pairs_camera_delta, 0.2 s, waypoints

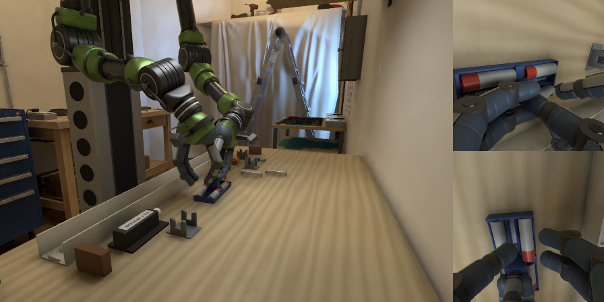R -62 63 601, 4 94 33, -94 -8 33, 20, tips 0 -19 145, 12 18 147, -12 18 146. L -27 61 641, -22 89 -39, -27 -44 -86, 0, tips 0 4 144, 12 1 144, -12 1 143. Base. Camera 246, 0 -97 -22

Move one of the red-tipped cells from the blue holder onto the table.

R: position x=+4 y=+7 z=+9 rotation rx=+0.0 ry=-0.4 rz=-0.3 grip=-1 thumb thumb_x=+0 thumb_y=+0 thumb_z=+0 index index_x=+0 index_y=+0 index_z=+0 middle middle_x=+0 middle_y=+0 middle_z=+0 | L: position x=-1 y=+5 z=+2 rotation rx=+1.1 ry=+0.1 rz=+0.0 grip=+1 thumb thumb_x=+0 thumb_y=-11 thumb_z=-5 index index_x=+0 index_y=+4 index_z=-2 middle middle_x=+0 middle_y=+4 middle_z=-1 | base forward=+0 left=+0 turn_left=+0.0
